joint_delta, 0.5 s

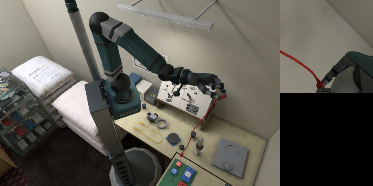R joints 52 -13 135 -38 -85, 354 -426 1655, 2 -100 2, 99 3 12, 1, tips 15 35 124, 16 57 126, 7 45 62. Torso joints 988. Base. Camera -25 -762 2156, 17 67 -72, 94 -33 -9

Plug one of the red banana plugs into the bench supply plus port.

R514498502500500499t501509498i501490497 B500500500
